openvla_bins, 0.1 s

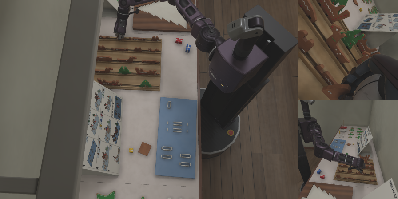R -164 -360 1639, -28 34 90, -2 93 -36, 3, tips 12 32 104, 20 47 105, 5 49 104, -8 34 48, -18 34 44. Base. Camera 1485, 0 -37 -93

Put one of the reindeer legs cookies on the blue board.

136 142 117 126 128 129 0 128 128 128 128 128 128 128 128 128 128 128 128 128 128 128 128 128 128
